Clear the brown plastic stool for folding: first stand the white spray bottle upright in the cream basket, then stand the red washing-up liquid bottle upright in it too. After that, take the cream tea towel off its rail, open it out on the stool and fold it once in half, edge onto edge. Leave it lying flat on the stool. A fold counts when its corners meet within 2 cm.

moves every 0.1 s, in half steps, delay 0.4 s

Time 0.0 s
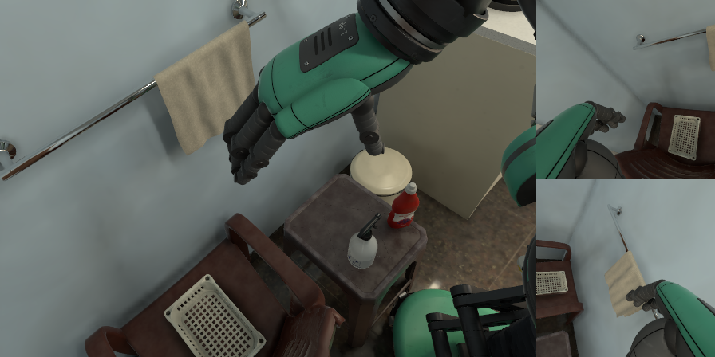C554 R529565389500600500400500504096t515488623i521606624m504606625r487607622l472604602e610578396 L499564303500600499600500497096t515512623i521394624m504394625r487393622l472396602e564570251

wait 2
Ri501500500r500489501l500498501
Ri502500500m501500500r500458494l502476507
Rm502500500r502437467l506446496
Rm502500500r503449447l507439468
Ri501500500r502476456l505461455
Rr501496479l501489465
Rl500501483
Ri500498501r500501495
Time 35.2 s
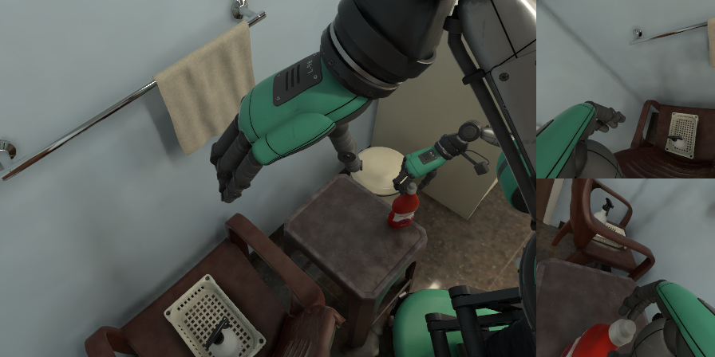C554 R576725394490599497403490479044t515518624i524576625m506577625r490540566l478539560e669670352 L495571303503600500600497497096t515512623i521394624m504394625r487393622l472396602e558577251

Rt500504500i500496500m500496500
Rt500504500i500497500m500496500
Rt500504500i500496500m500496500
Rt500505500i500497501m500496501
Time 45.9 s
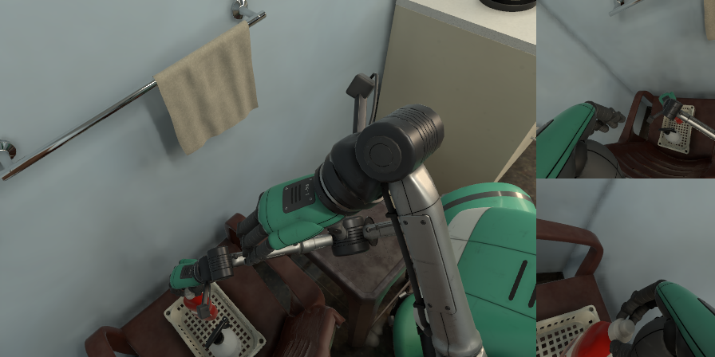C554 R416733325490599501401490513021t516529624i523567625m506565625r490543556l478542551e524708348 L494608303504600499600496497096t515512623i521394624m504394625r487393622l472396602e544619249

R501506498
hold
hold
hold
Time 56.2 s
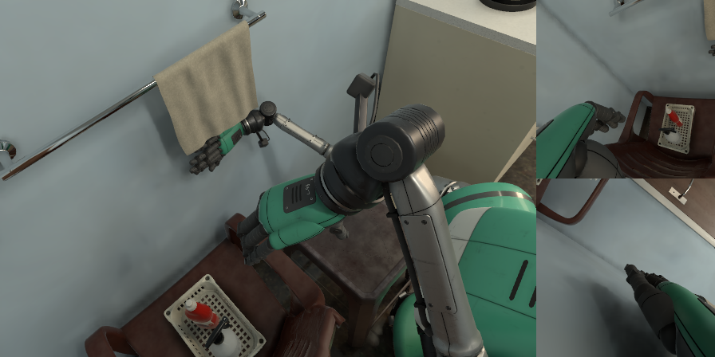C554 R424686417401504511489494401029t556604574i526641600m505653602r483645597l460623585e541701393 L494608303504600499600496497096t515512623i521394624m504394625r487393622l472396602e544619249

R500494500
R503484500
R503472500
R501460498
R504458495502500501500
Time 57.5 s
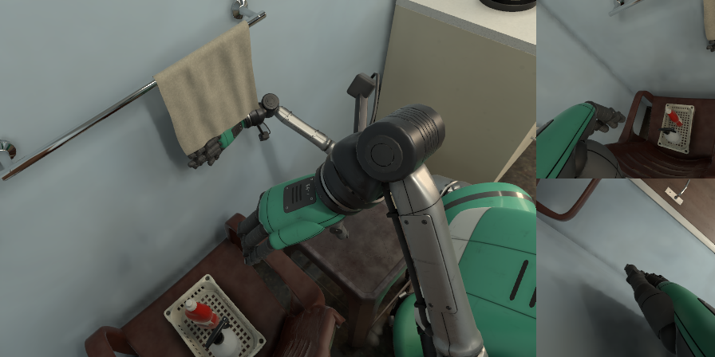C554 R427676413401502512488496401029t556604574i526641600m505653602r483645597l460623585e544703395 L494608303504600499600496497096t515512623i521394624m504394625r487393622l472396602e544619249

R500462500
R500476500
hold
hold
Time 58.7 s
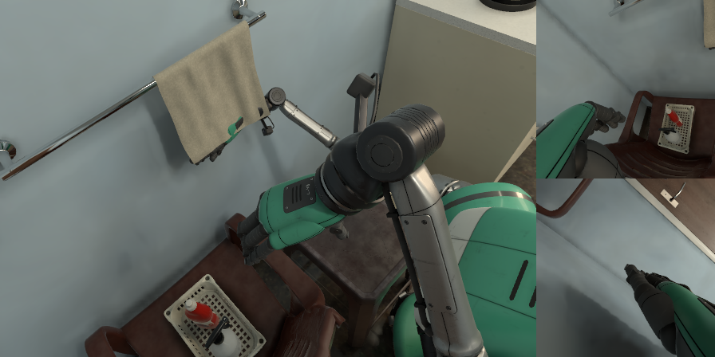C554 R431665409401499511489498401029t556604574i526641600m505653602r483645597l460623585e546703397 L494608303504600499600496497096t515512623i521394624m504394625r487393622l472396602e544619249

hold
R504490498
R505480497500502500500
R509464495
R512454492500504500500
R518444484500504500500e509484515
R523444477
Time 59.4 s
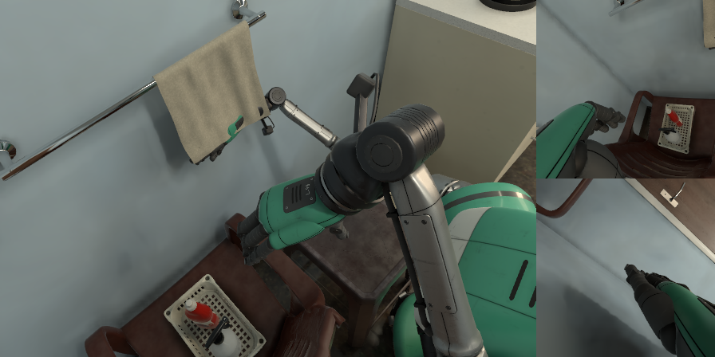C554 R431664409401499511489498401029t556604574i526641600m505653602r483645597l460623585e546703397 L494608303504600499600496497096t515512623i521394624m504394625r487393622l472396602e544619249

R533442468500502500500
R540444460
R541442458
R538438462
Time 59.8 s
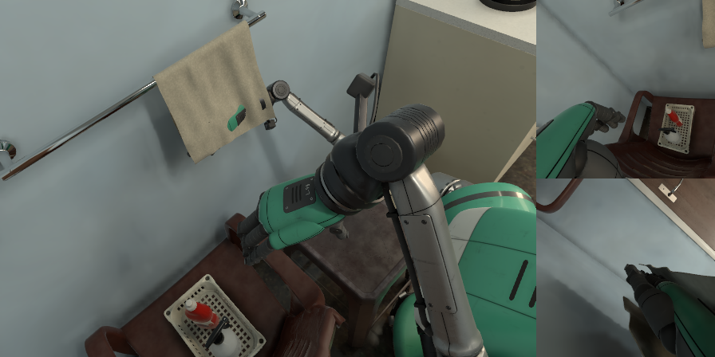C554 R434654407401499514486498401029t556604574i526641600m505653602r483645597l460623585e547700398 L494608303504600499600496497096t515512623i521394624m504394625r487393622l472396602e544619249

R533430468
R527426473
R522420479
R515418484
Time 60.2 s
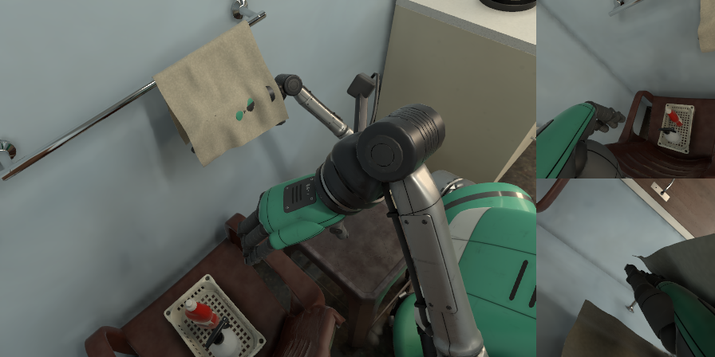C554 R441643399401499515485498401029t556604574i526641600m505653602r483645597l461623585e550698401 L494608303504600499600496497096t515512623i521394624m504394625r487393622l472396602e544619249

R512418489
R510418490
R514418486
R522420479
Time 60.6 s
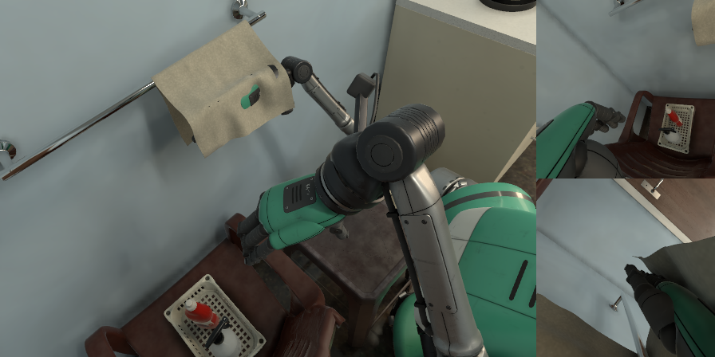C554 R447625393401499515485498401029t556604574i526641600m505653602r483645597l461623585e546688402 L494608303504600499600496497096t515512623i521394624m504394625r487393622l472396602e544619249

R527424473
R531426471
R535430466
R537434463
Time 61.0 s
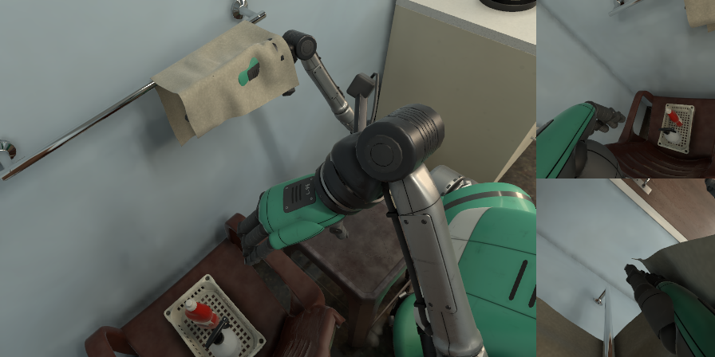C554 R449608390401499515485498401029t556604574i526641600m505653602r483645597l461623585e541677399 L494608303504600499600496497096t515512623i521394624m504394625r487393622l472396602e544619249

R541440458
R545446454
R550452450
R551456449
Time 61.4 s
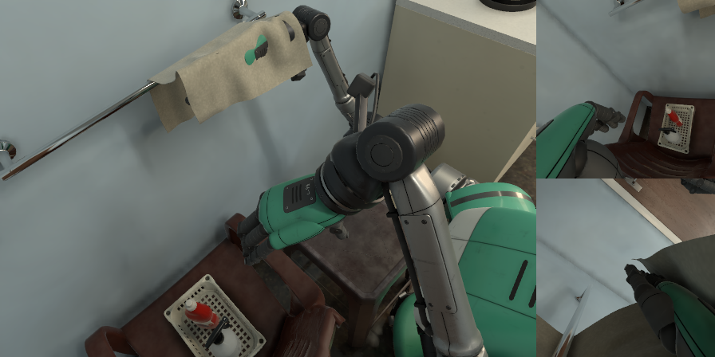C554 R455595384401499515485498401029t556604574i526641600m505653602r483645597l461623585e539669397 L494608303504600499600496497096t515512623i521394624m504394625r487393622l472396602e544619249

R551468449
R547478451
R537490463e508494506
R526498474e506496505
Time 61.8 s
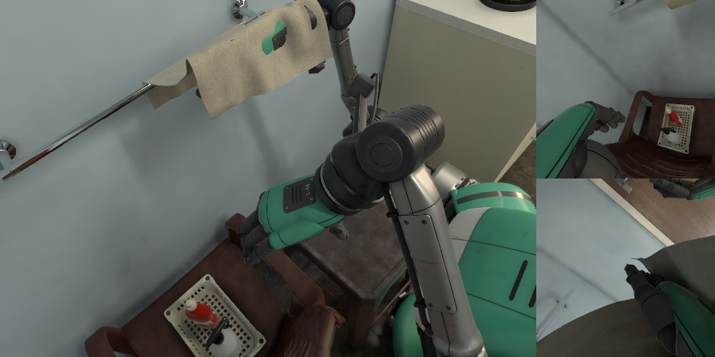C554 R465584373401499515485498401029t556604574i526641600m505653602r483645597l461623585e539660394 L494608303504600499600496497096t515512623i521394624m504394625r487393622l472396602e544619249

R514502488
hold
hold
hold
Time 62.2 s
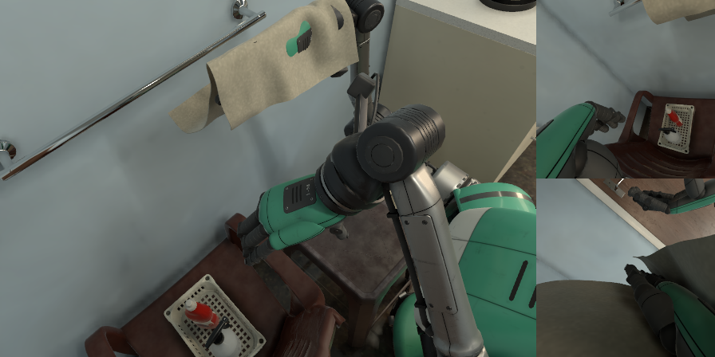C554 R472581365401499515485498401029t556604574i526642600m505653602r483645597l461623585e539658394 L494608303504600499600496497096t515512623i521394624m504394625r487393622l472396602e544619249

hold
hold
hold
hold
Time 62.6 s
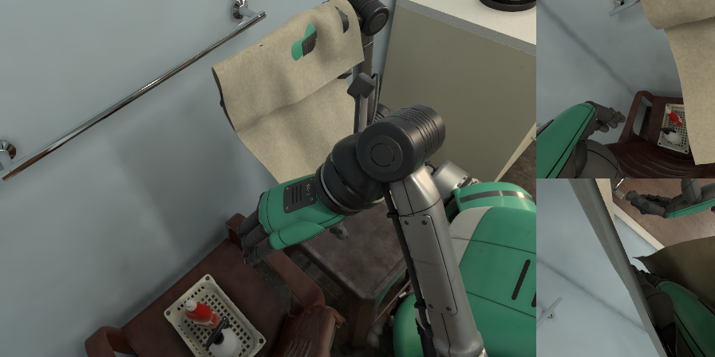C554 R473581364401499515485498401029t556604574i526642599m505653602r483645597l461623585e540659394 L494608303504600499600496497096t515512623i521394624m504394625r487393622l472396602e544619249

hold
hold
hold
hold
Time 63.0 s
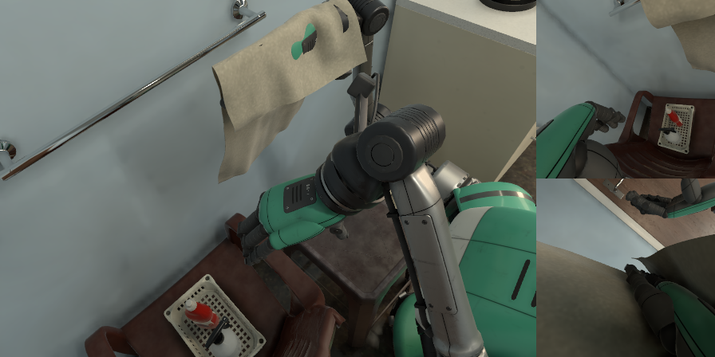C554 R474581364401499515485498401029t556604574i526642599m505653602r483645597l461623585e540659394 L494608303504600499600496497096t515512623i521394624m504394625r487393622l472396602e544619249

Ri501502497
hold
hold
hold
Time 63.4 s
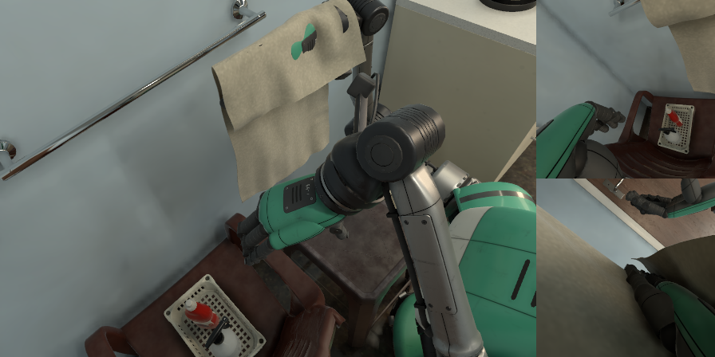C554 R473581364401499515485498401029t556604574i526642599m505653602r483645597l461623585e540659394 L494608303504600499600496497096t515512623i521394624m504394625r487393622l472396602e544619249

hold
hold
hold
hold
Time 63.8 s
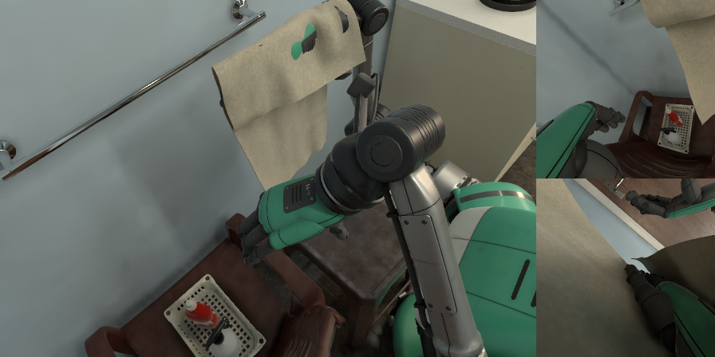C554 R473581364401499515485498401029t556604574i527641600m505653602r483645597l461623585e540659394 L494608303504600499600496497096t515512623i521394624m504394625r487393622l472396602e544619249

hold
hold
hold
hold
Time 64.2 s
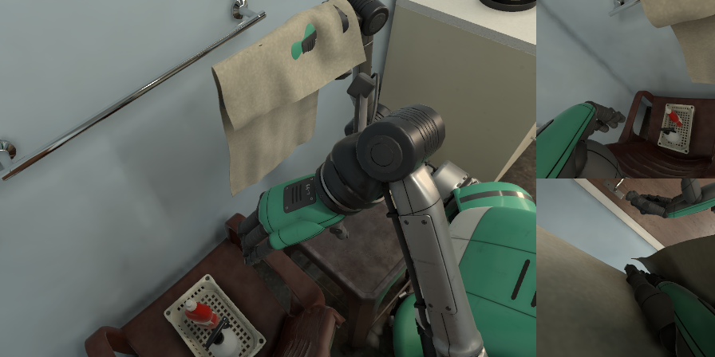C554 R473581364401499515485498401029t556604574i527641600m505653602r483645597l461623585e540659394 L494608303504600499600496497096t515512623i521394624m504394625r487393622l472396602e544619249

hold
hold
hold
hold
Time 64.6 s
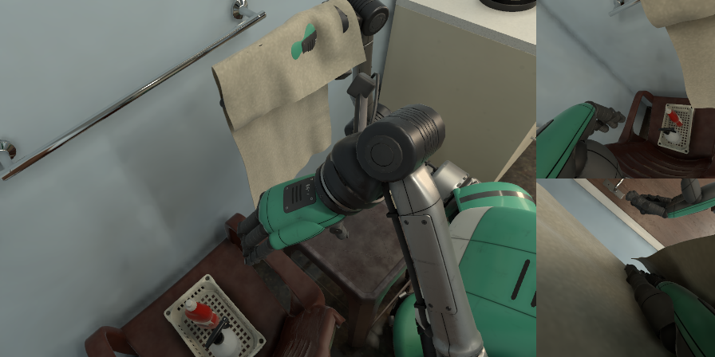C554 R473581364401499515485498401029t556604574i527641600m505653602r483645597l461623585e540659394 L494608303504600499600496497096t515512623i521394624m504394625r487393622l472396602e544619249

hold
hold
hold
hold
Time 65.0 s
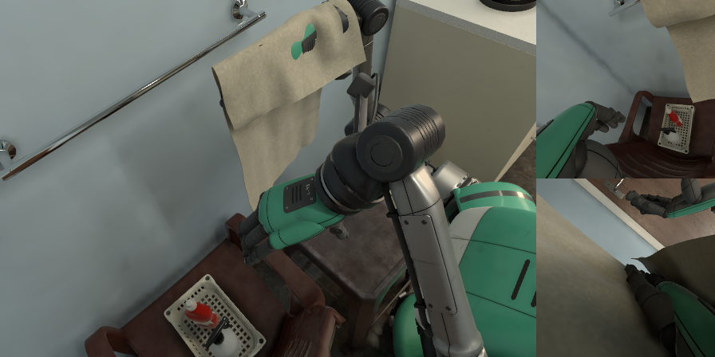C554 R473581364401499515485498401029t556604574i527641600m505653602r483645597l461623585e540659394 L494608303504600499600496497096t515512623i521394624m504394625r487393622l472396602e544619249

hold
hold
hold
hold
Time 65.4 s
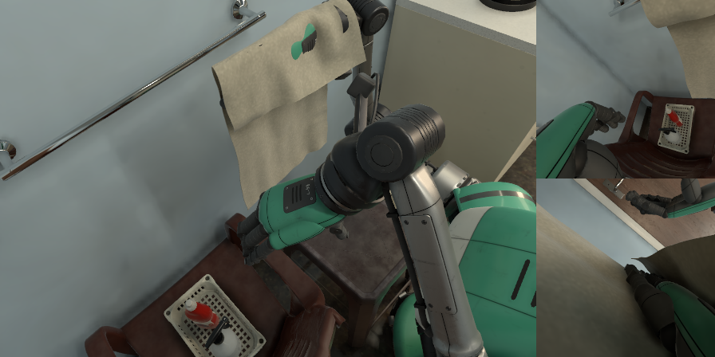C554 R473581364401499515485498401029t556604574i527641600m505653602r483645597l461623585e540659394 L494608303504600499600496497096t515512623i521394624m504394625r487393622l472396602e544619249

hold
hold
hold
hold
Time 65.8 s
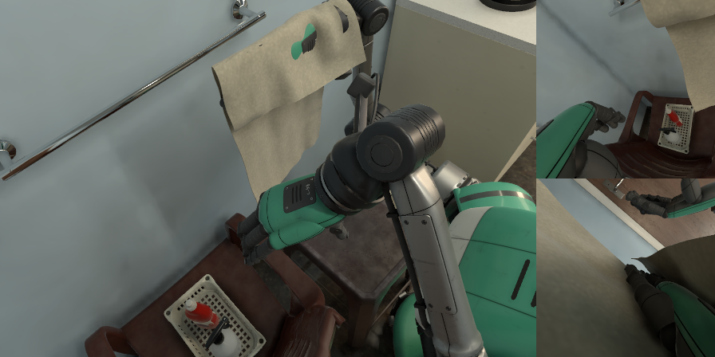C554 R473581364401499515485498401029t556604574i527641600m505653602r483645597l461623585e540659394 L494608303504600499600496497096t515512623i521394624m504394625r487393622l472396602e544619249

hold
hold
hold
hold
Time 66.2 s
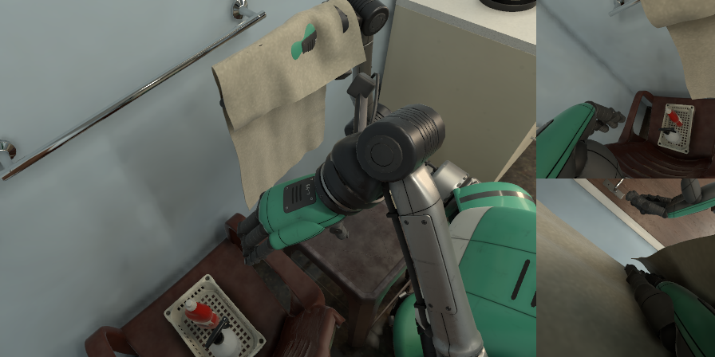C554 R473581364401499515485498401029t556604574i527641600m505653602r483645597l461623585e540659394 L494608303504600499600496497096t515512623i521394624m504394625r487393622l472396602e544619249

hold
hold
hold
hold
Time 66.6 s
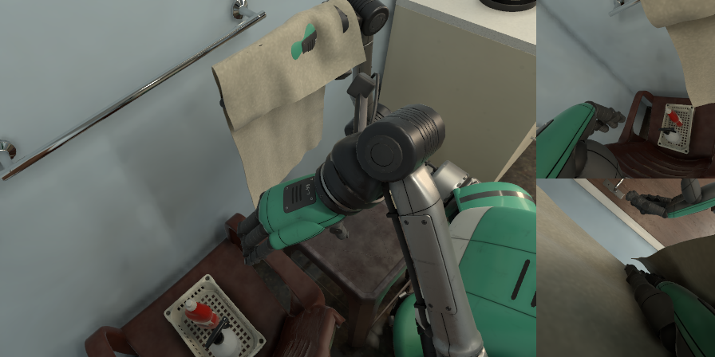C554 R473581364401499515485498401029t556604574i527641600m505653602r483645597l461623585e540659394 L494608303504600499600496497096t515512623i521394624m504394625r487393622l472396602e544619249

hold
hold
hold
hold
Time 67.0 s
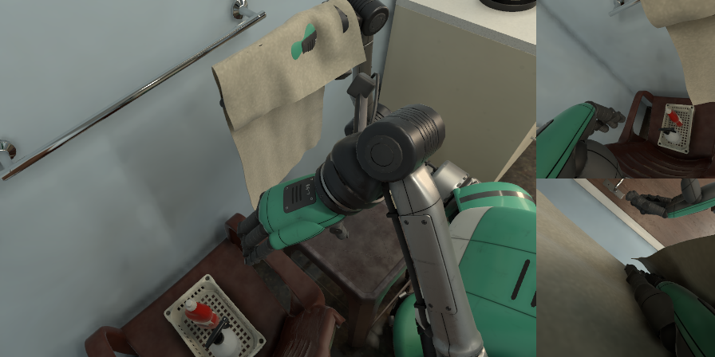C554 R473581364401499515485498401029t556604574i527641600m505653602r483645597l461623585e540659394 L494608303504600499600496497096t515512623i521394624m504394625r487393622l472396602e544619249

hold
hold
hold
hold
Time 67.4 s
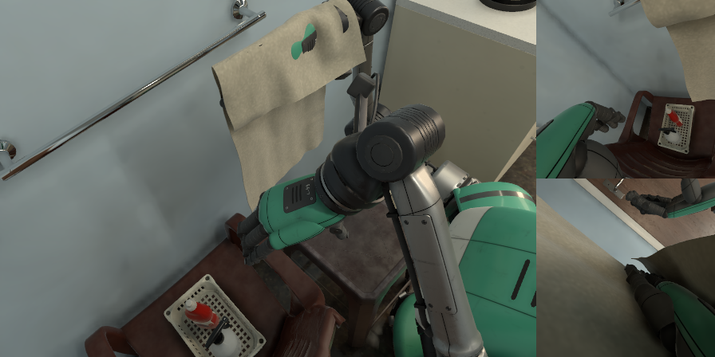C554 R473581364401499515485498401029t556604574i527641600m505653602r483645597l461623585e540659394 L494608303504600499600496497096t515512623i521394624m504394625r487393622l472396602e544619249

hold
hold
hold
hold
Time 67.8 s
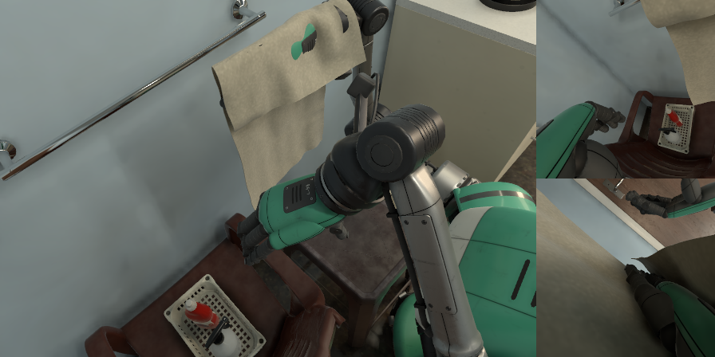C554 R473581364401499515485498401029t556604574i527641600m505653602r483645597l461623585e540659394 L494608303504600499600496497096t515512623i521394624m504394625r487393622l472396602e544619249

hold
hold
hold
hold
hold
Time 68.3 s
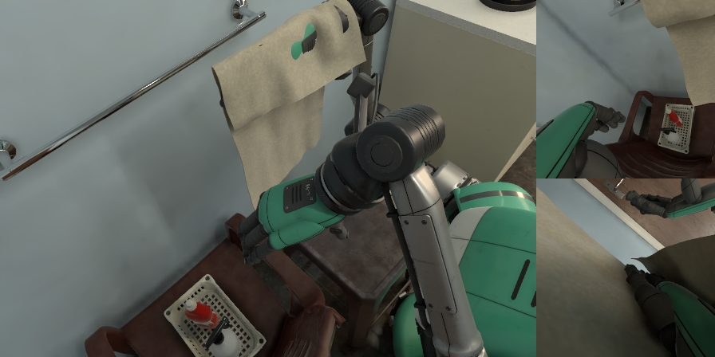C554 R473581364401499515485498401029t556604574i527641600m505653602r483645597l461623585e540659394 L494608303504600499600496497096t515512623i521394624m504394625r487393622l472396602e544619249

hold
hold
hold
R498500499 L503496500
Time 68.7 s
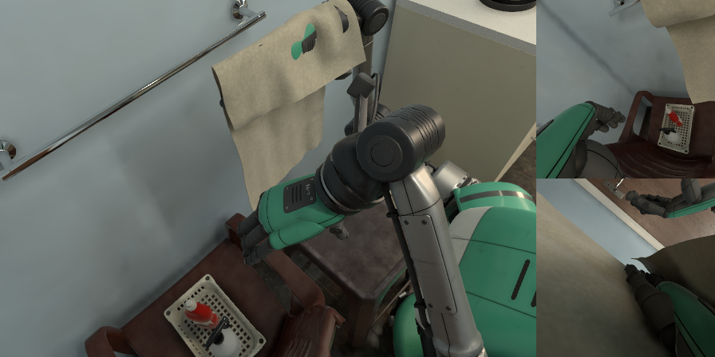C554 R473581364401499515485498401029t556604574i527641600m505653602r483645597l461623585e540659394 L494608303504600499600496497096t515512623i521394624m504394625r487393622l472396602e544619249

R498502499 L504488501502500501500e506490499
Re511498509 L506478499e510480497
Re517494514 L507470498e511468496
R502502501501500498500e522494515 L506466499e511462496
Re524494514 L504462501499500502500e511456496
Re529492518 L502460501e514452496
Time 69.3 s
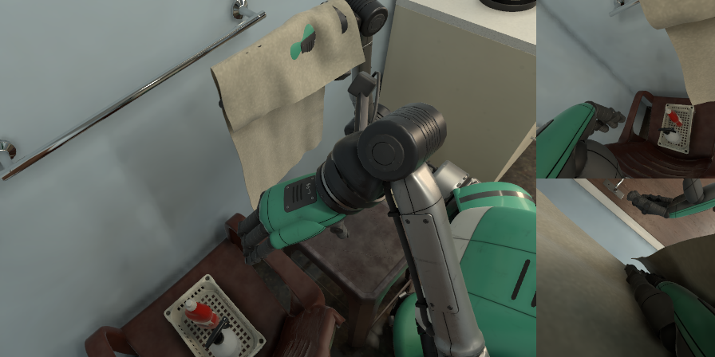C554 R473582364401499515485498401029t556604574i527642600m505653602r483645597l461623585e540659394 L494607303504600500600496497096t515512623i521394624m504394625r487393622l472396602e544618249

Re532490518 L500460500e514452496
R501502498e533488516 L498460499e512452497
R501500498e534486515 L497460500e511454499
Re533486513 L497464500e510458500
